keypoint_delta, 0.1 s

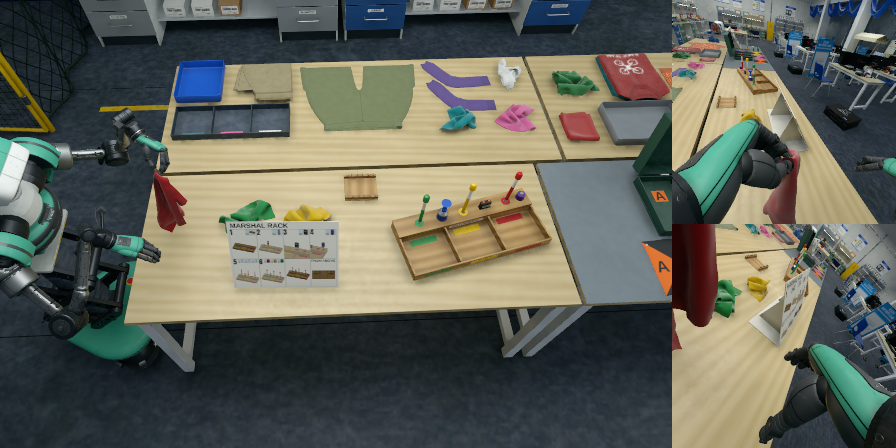R -694 1469 799, 0 100 0, 100 0 9, 96, tips 15 -12 123, 21 106 124, 4 106 125, -13 107 122, -28 104 102. L -647 1330 1066, 4 71 -71, -100 1 -5, 0, tips 14 -44 122, 20 -56 126, 3 -52 124, -12 -49 122, -28 -50 109. Base. Camera 1725, 0 84 53, 100 0 0

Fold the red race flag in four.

R500500500 L500500500t506469482i500522490m501507496r500500500l500500500
